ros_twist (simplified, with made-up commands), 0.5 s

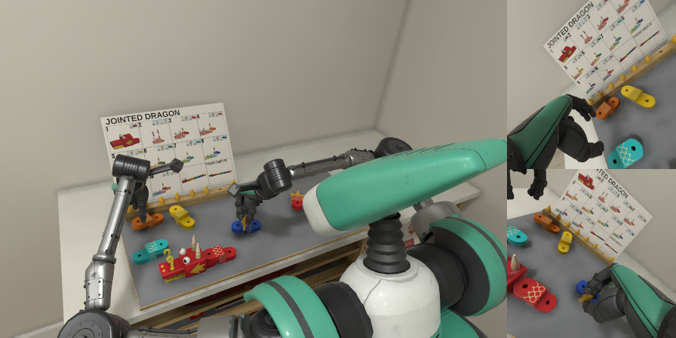R 520 79 110, -1 3 -100, 100 2 -1, 8, tips 16 34 124, 24 57 126, 6 57 126, -10 43 56, -22 42 51. L 625 341 136, -2 -1 -100, -100 -1 2, 46, tips 15 -16 125, 24 -77 126, 7 -78 126, -10 -41 66, -21 -39 59. Base. Camera -130 419 726, 75 -41 -53, -45 -89 6

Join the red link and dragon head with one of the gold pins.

right_twist: {linear: {x: -0.001, y: 0.200, z: -0.014}, angular: {x: 0.00, y: 0.01, z: 0.00}}
right_gripper: {position: 0.000}
right_thumb: {thumb_x: 0.000, thumb_y: 0.000, thumb_z: 0.000}
right_index: {index_x: 0.000, index_y: 0.000, index_z: 0.000}
right_middle: {middle_x: 0.000, middle_y: 0.000, middle_z: 0.000}
right_ring: {ring_x: 0.000, ring_y: 0.000, ring_z: 0.000}
right_little: {little_x: 0.000, little_y: 0.000, little_z: 0.000}
left_twist: {linear: {x: 0.026, y: 0.034, z: -0.001}, angular: {x: 0.00, y: 0.00, z: 0.00}}
left_gripper: {position: 0.046}
left_thumb: {thumb_x: 0.000, thumb_y: 0.000, thumb_z: 0.000}
left_index: {index_x: 0.000, index_y: 0.000, index_z: 0.000}
left_middle: {middle_x: 0.000, middle_y: 0.000, middle_z: 0.000}
left_ring: {ring_x: 0.000, ring_y: 0.000, ring_z: 0.000}
left_little: {little_x: 0.000, little_y: 0.000, little_z: 0.000}
cmd_vel: {linear: {x: 0.000, y: 0.000}, angular: {z: 0.000}}
